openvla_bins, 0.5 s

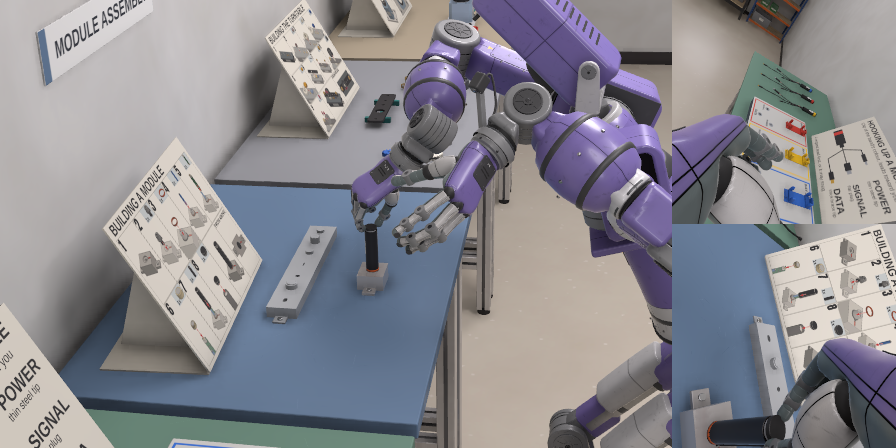R 64 -1 2082, -10 66 75, -89 28 -37, 10, tips 15 30 124, 15 64 125, 7 44 66, -10 41 59. L 89 -24 1535, -87 37 32, 0 -64 77, 96, tips 15 12 123, 21 -106 124, 4 -106 125, -13 -107 122. Base. Camera 988, -5 -91 -41

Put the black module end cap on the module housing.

128 126 127 128 128 128 0 128 128 128 128 128 128 128 128 128 128 128 128 128 128 128 128 128 128 255 128 128 128 128 128 128 128 128 128 128 128 128 128 128 128
